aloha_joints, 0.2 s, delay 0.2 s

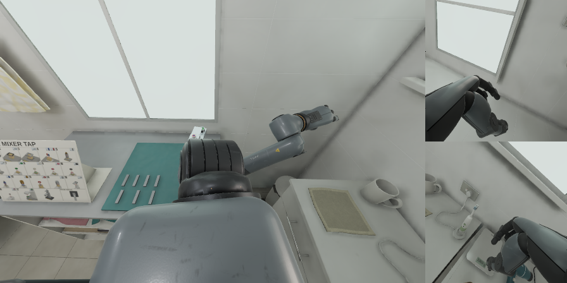R joints 49 60 -48 127 42 -89 74, 559 -137 291, 0 0 -100, 100 -9 0, 15, tips 17 25 123, 25 68 125, 6 44 75, -13 40 66. L joints -13 21 17 131 -1 -40 -4, 517 484 334, 62 53 -58, -74 13 -66, 29, tips 17 -15 124, 26 -78 125, 6 -44 75, -13 -41 67. Torso joints 726. Base. Head 85 46. Camera 57 81 682, 6 69 -72, 100 -9 0
[-0.219, 0.359, 0.299, 2.288, -0.025, -0.693, -0.064, 0.30, 0.017, -0.015, 0.124, 0.026, -0.078, 0.125, 0.006, -0.044, 0.075, -0.013, -0.041, 0.067, 0.864, 1.047, -0.846, 2.215, 0.738, -1.560, 1.287, 0.15, 0.017, 0.025, 0.123, 0.025, 0.068, 0.125, 0.006, 0.044, 0.075, -0.013, 0.040, 0.066, 0.726, 0.000, 0.000, 0.000, 1.482, 0.802]

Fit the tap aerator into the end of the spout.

[-0.229, 0.218, 0.360, 2.202, -0.609, -0.771, 0.228, 0.30, 0.017, -0.015, 0.124, 0.027, -0.078, 0.125, 0.006, -0.043, 0.075, -0.013, -0.041, 0.067, 0.865, 1.045, -0.846, 2.215, 0.738, -1.562, 1.288, 0.15, 0.017, 0.025, 0.123, 0.026, 0.068, 0.125, 0.006, 0.044, 0.075, -0.013, 0.041, 0.066, 0.726, 0.000, 0.000, -0.001, 1.482, 0.802]
